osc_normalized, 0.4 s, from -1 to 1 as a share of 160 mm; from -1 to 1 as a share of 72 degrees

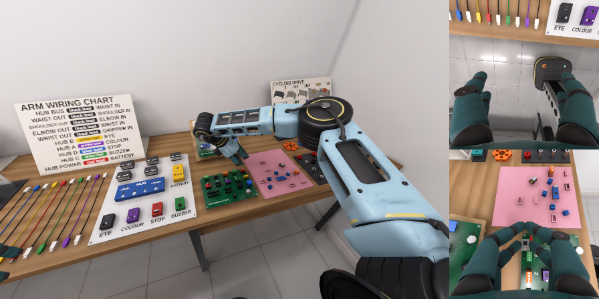R 530 -256 890, -1 -63 -78, -100 4 -2, 0, tips 19 -5 131, 19 8 131, -19 16 132, -19 -12 131. L 333 360 991, 0 0 -100, 0 -100 0, 112, tips 19 66 131, 19 -66 131, -19 -66 131, -19 66 131. Base. Camera 133 -29 1302, 72 -27 -63, -35 -94 0

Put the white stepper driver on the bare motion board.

[-0.174, 0.451, -0.110, 0.043, -0.001, -0.016, 1.00, 0.000, 0.000, 0.000, 0.000, 0.000, 0.000, 0.000, 0.000, 0.000, 0.000, 0.000, 0.000, 0.000, 0.003, -0.001, 0.000, 0.000, 0.000, -1.00, 0.000, 0.000, 0.000, 0.000, 0.000, 0.000, 0.000, 0.000, 0.000, 0.000, 0.000, 0.000, 0.000, 0.000, 0.000]
